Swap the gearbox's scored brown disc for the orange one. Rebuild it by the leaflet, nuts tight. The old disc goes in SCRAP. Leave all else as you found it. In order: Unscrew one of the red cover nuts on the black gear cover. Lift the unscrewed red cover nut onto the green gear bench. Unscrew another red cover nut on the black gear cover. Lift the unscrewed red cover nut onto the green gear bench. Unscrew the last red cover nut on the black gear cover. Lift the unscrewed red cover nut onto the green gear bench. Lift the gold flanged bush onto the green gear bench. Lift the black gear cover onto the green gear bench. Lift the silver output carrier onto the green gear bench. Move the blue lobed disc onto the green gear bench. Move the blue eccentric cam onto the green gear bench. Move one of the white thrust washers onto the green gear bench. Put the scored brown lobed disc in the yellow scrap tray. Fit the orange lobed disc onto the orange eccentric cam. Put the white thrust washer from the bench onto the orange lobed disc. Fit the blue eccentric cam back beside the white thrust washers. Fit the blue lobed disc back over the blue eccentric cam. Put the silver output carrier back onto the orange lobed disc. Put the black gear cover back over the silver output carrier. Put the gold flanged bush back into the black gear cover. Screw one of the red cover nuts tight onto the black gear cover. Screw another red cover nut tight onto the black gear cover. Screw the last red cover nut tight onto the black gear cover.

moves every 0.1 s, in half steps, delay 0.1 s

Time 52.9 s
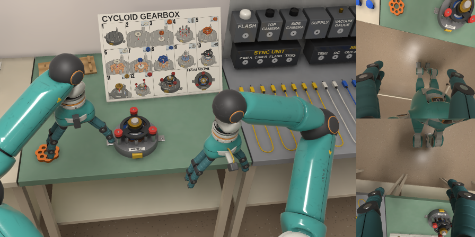C546 R533719413500600500404500471126t500425646i512574647m488574647e596697433 L450708423500600500596500529126t500575645i512426647m488426647e410684369

hold
B501498499
B505494497
B510488494
B514482490
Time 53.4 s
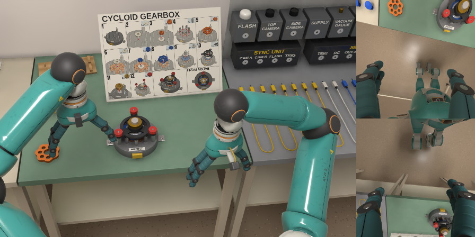C546 R535719414500600500404500472126t500425646i512574647m488574647e597697434 L451707425500600500596500528126t500575645i512426647m488426647e411684371

B518476487
B521472485
B523469483
B525467482
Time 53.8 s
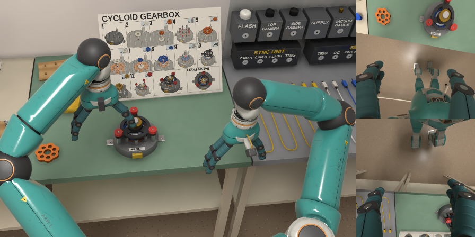C546 R547719425500600500403500476126t500425646i512574647m488574647e609697441 L464707439500600500597500524126t500575645i512426647m488426647e421684385

B526465481
B527465481
B526466482
B524468483
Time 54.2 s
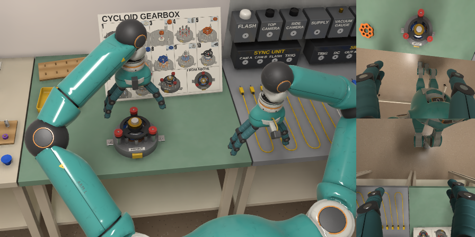C546 R565719440500600500402500481126t500425646i512574647m488574647e627697452 L483707458500600499598500518126t500575645i512426647m488426647e436684407

B522470484
B520474486
B516479489
B512485492
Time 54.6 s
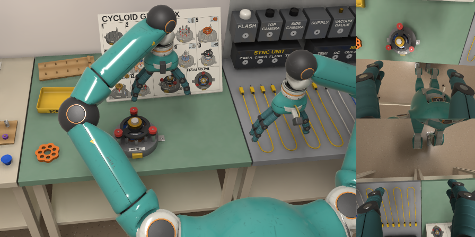C546 R580719450499600500401499486126t500425646i512574647m488574647e643697460 L499708473500600499599500514126t500575645i512426647m488426647e450684424

B507491495
hold
hold
hold
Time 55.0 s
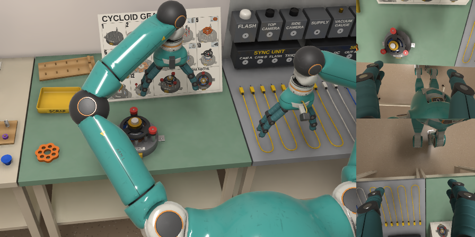C546 R584719453499600500401499487126t500425646i512574647m488574647e649697463 L503708477500600499599500513126t500575645i512426647m488426647e455684430

hold
hold
L494500500500502500500t500496500i500504500m500504500
L487500501500504500500t500488500i500512500m500512500
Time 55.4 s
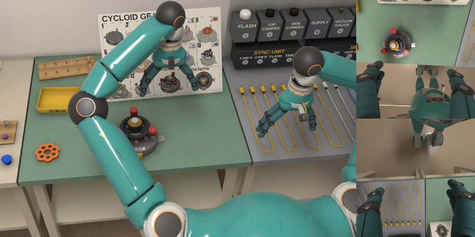C546 R584719453500600500401500487126t500425646i512574647m488574647e649697463 L502708476500600499599500512126t500574646i512427647m488427647e455684430

L483504500500508500500t500488500i500512500m500512500
L479508502500512500500t500490500i500511500m500511500
L477514502500514500500t500493500i500511500m500511500
L477520500500518500500t500494500i500511500m500511500e483508489
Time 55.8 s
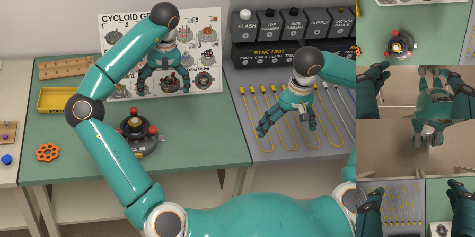C546 R584719453500600500401500487126t500425646i512574647m488574647e649697463 L498709477500600499600500505105t500562646i512440647m488440647e453685429

L481524501500520500500t500494500i500511500m500511500
L485526499500522500500t500494500i500511500m500511500
L487528501500524500500t500493500i500511500m500511500
L490530502500526500500t500492500i500511500m500511500
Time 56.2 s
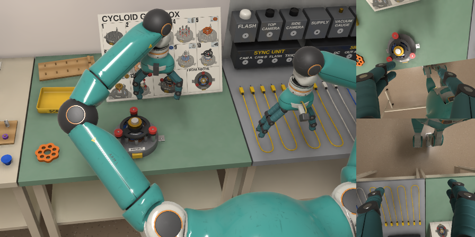C546 R584719453500600500401500487126t500425646i512574647m488574647e649697463 L494714477500600499599500489085t500555646i512453647m488453647e449688427

L492530501500528500500t500491500i500511500m500511500
L494530500500528500500t500491500i500512500m500512500
L496530500500528500500t500491500i500512500m500512500
L496530500500528500500t500492500i500511500m500511500
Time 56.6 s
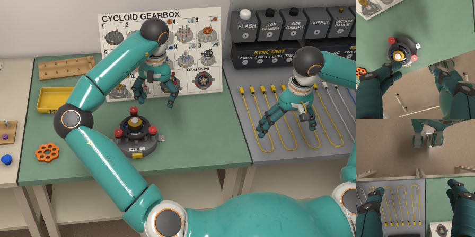C546 R584719453500600500401500487126t500425646i512574647m488574647e649697463 L493721477500600499595500469062t500545646i512466647m488466647e446692427

L496530501500526500500t500490500i500506500m500506500
L496530501500526500500t500488500i500504500m500504500
L498528501500526500500t500488500
L498526501500524500500t500490498i500509498m500509498
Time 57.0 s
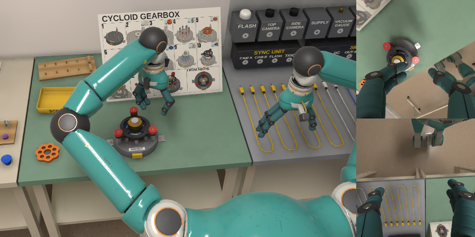C546 R584719453500600500401500487126t500425646i512574647m488574647e649697463 L492728477500600500585500447040t500531646i512474647m488474647e443696427

L498524501500520500500t500496500i500501500m500501500
L499520498500518500500t500498500e493502494
L499518498500516500500
L500514500500512500500i500498500m500498500
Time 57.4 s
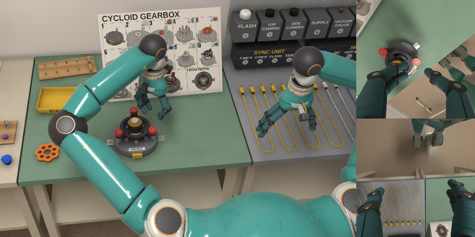C546 R584719453500600500401500487126t500425646i512574647m488574647e649697463 L492732477500600500578500437033t500527646i512476647m488476647e442697426

L500512500500508500500
L500508500502506499500
hold
hold
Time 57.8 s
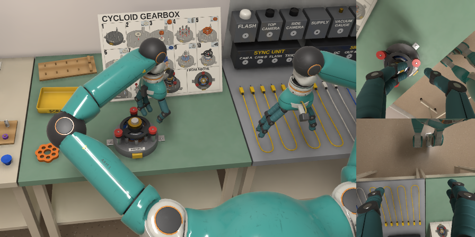C546 R584719453500600500401500487126t500425646i512574647m488574647e649697463 L492735477500600500573500432034t500526646i512475647m488475647e441698426

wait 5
L499504496501540502500
L498508494501582502500
L498516494501596502500
L498524494503596501500e489514494
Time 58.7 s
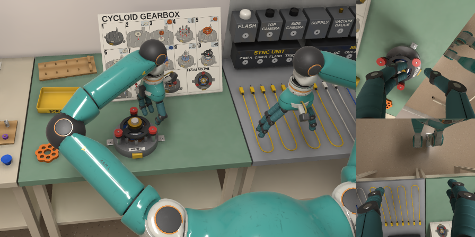C546 R584719453500600500401500487126t500425646i512574647m488574647e649697463 L491736476500600501550501413034t500526646i512475647m488475647e440700426

L499528496503596501500e488514492
L499530498501594502500e490518497
L499532498500590500500e491520499
L500534500502578499500e490518495
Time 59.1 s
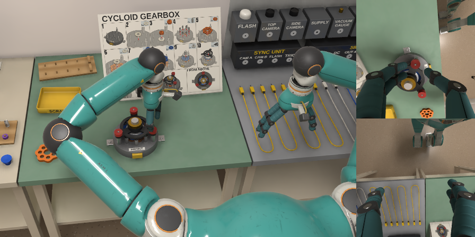C546 R584719453500600500401500487126t500425646i512574647m488574647e649697463 L491742475500600502480502402034t500526646i512475647m488475647e438704425

L500536500502548499500
L500532500
L500520500
hold
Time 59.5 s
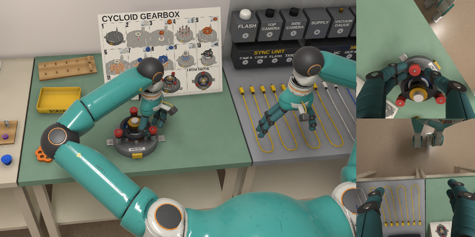C546 R584719453500600500401500487126t500425646i512574647m488574647e649697463 L491749475502600503444503417034t500526646i512475647m488475647e436707424

hold
hold
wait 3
L500498500500498500500t500494500i500505500m500505500
L500496500500494500500
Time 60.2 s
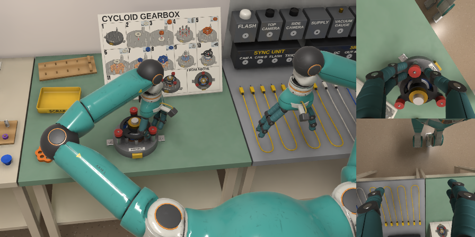C546 R584719453500600500401500487126t500425646i512574647m488574647e649697463 L491750475502600503445504417034t500526646i512475647m488475647e436708424

L500498500500492500500t500494500i500505500m500505500
L500500500500494500500t500494500i500505500m500505500
L500500500500494500500t500494500i500505500m500505500
L500500500500492500500t500494500i500505500m500505500
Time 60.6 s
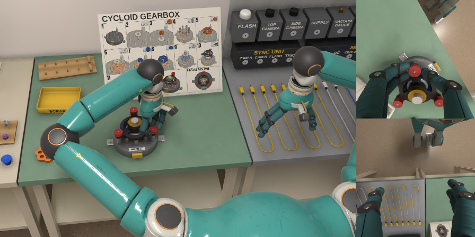C546 R584719453500600500401500487126t500425646i512574647m488574647e649697463 L491749475502600503449503414021t500519646i512481647m488481647e436707424

L500500500500492500500t500500499i500502500m500501500
L500500500500484500500t500489495i500507497m500507497
L500500500500456500500t500480490i500514494m500515494
L502500499500426500500t500472486i500520491m500521491
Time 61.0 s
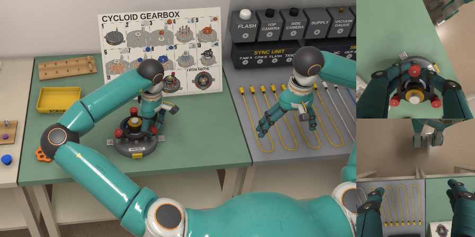C546 R584719453500600500401500487126t500425646i512574647m488574647e649697463 L491749475501600503460503408017t500517645i512483647m488483646e436707424

L503500501500404500500t500474487m500519492e504486499
L503498501499392498500
L503498501502386499500
L503498503502386499500
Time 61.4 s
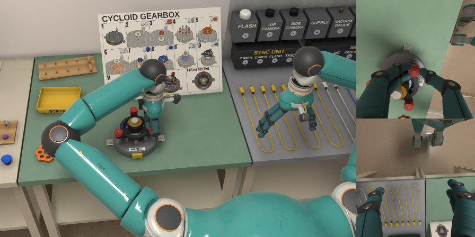C546 R584719453500600500401500487126t500425646i512574647m488574647e649697463 L491750475499600503533503406015t500516645i512484646m488484646e437705424

L501498504500386500500e508486503
L501498504500384500500
L500498504502384499500
L500498504502384499500e504490500
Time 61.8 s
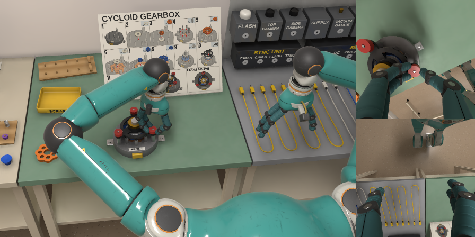C546 R584719453500600500401500487126t500425646i512574647m488574647e649697463 L492750475496600501593504465015t500516645i512484646m488484646e439703425

L499498503500384500500
L497498503500386500500
L497500503500386500500e503488497
L496500501502384499500
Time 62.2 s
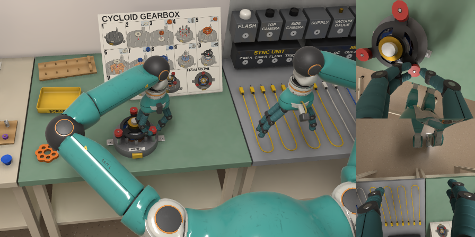C546 R584719453500600500401500487126t500425646i512574647m488574647e649697463 L492749476497600498587504548015t500516645i512484646m488484646e440702426

L496498501500384500500
L496498501500386500500
L496500500500386500500e498488490
L496500500500384500500
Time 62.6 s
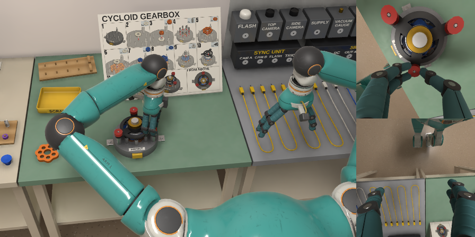C546 R584719453500600500401500487126t500425646i512574647m488574647e649697463 L492749476499600497519504598015t500516645i512484646m488485646e440700425

L495498498500384500500
L497498497500386500500
L497500497499386498500e498488488
L497498497499384498500
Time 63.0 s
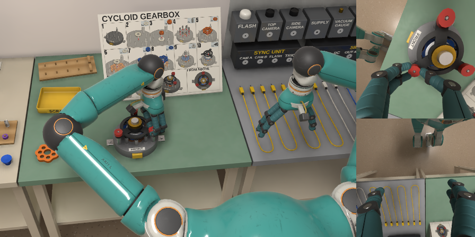C546 R584719453500600500401500487126t500425646i512574647m488574647e649697463 L491749476502600497437504578015t500516645i512484646m488485646e439698423

L499498496500384500500
L500500496500386500500
L500500496500386500500e498490488
L500498496500394500500
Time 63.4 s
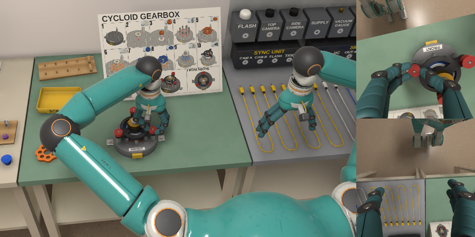C546 R583719453500600500401500487126t500425646i512574647m488574647e649697463 L491749476503600500401503490015t500516645i512484646m488485646e439695420

L501498497500434500500
L502500499500476500500
hold
hold
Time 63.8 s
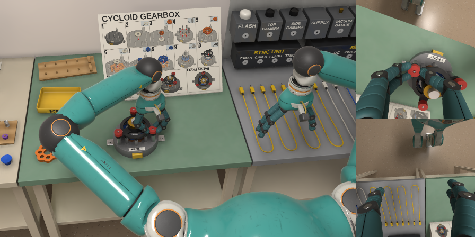C546 R584719453500600500401500487126t500425646i512574647m488574647e649697463 L491749476503600501408503461015t500516645i512484646m488485646e439695419

L502498499500506500500t500481491i500515494m500513495
L502498499500514500500t500493498i500505499m500505499
L500498500500548500500t500501500i500499500m500499500
L500498500500584500500t500502500i500498500m500498500e501502504
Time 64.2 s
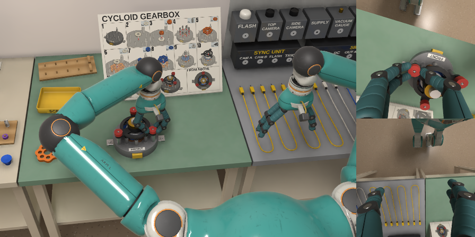C546 R584719453500600500401500487126t500425646i512574647m488574647e649697463 L491749476503600501405503470016t500517645i512483646m488484646e439695420

L500500500500604500500t500503499i500497499m500497499
L501498502500612500500
L501500504500614500500i500498500m500498500
L501500502500616500500i500499500e504506511
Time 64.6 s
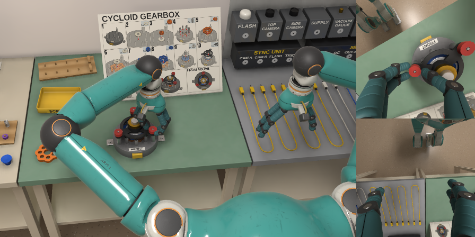C546 R584719453500600500401500487126t500425646i512574647m488574647e649697463 L491749476503600498412504547022t500520645i512480646m488481646e439697421

L501500502501616502500t500501501
L503500501501616502500t500502501i500499501
L503500501498616501500m500499501e504506509
L503500501500614500500
